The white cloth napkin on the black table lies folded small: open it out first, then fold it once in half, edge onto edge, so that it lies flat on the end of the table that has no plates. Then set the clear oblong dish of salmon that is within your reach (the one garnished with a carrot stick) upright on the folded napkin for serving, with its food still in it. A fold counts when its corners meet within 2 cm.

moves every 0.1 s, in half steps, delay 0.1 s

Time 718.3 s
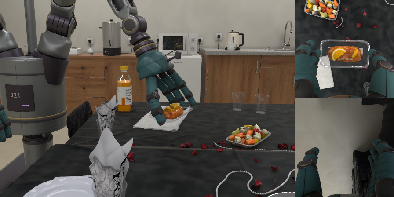C512 R356575471500600500600500493202t500381732i537616735m500616735r463616735e301428548 L523567519541589479457499410185t500608732i537375732m500395735r463377732e429400573

L493496602501490501500t500488503m500521504
L492496601501490501500
L492498601503490503500
L492498604503490503500
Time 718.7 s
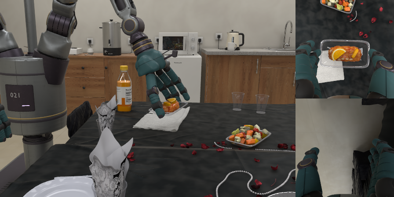C512 R356575471500600500600500493202t500381732i537616735m500616735r463616735e301428548 L522567537543589481462499408185t500609733i537375732m500395735r463377732e433395582

L492498604503490503500
L492500601501490501500
L493506597501490501500
L494514584503492500500
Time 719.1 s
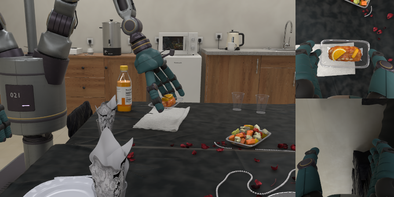C512 R356575471500600500600500493202t500381732i537616735m500616735r463616735e301428548 L521568559543589485468499405185t500609732i537375732m500395735r463377732e439390595

L495520568e523512507
L494526557504498501500e524518497
L494530551507498501500e528522496
L497530548e531524493
